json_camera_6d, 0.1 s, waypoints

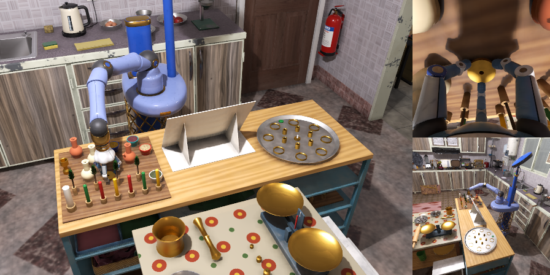R -436 162 1729, 0 80 60, 90 26 -35, 49, tips 0 -30 146, 27 16 146, -31 19 146. Base. Camera 1176, 0 -81 -59
{"arm": {"position": [-0.436, 0.162, 1.729], "rotation": [0.437, -0.537, 0.722, 0.900, 0.259, -0.351], "gripper": 0.049, "thumb": [0.000, -0.030, 0.146], "index": [0.027, 0.016, 0.146], "middle": [-0.031, 0.019, 0.146]}, "base": [0.000, 0.000, 0.000]}

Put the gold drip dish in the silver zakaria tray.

{"arm": {"position": [-0.434, 0.141, 1.716], "rotation": [0.428, -0.540, 0.724, 0.904, 0.255, -0.344], "gripper": 0.034, "thumb": [0.000, -0.019, 0.143], "index": [0.013, 0.008, 0.141], "middle": [-0.018, 0.010, 0.142]}, "base": [0.000, 0.000, -0.001]}
